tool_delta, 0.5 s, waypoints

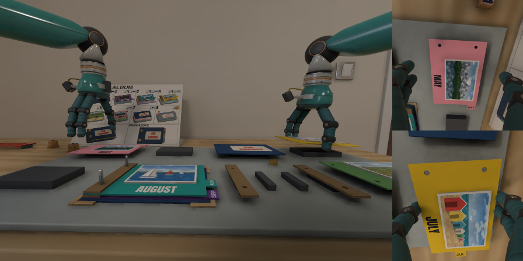R 316 65 397, -6 100 4, -2 -4 100, 105, tips 0 -61 146, 12 61 147, -12 61 147. L -284 35 403, -1 100 0, 1 0 100, 126, tips 0 73 145, 12 -71 147, -12 -71 147. Base. Head 1 6. Camera 118, 0 10 99, 100 0 0

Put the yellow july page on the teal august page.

R594457480500500501485t500507501i500494501m500494501 L500500500500500500499t500500500i500500500m500500500 B500500500 E501500
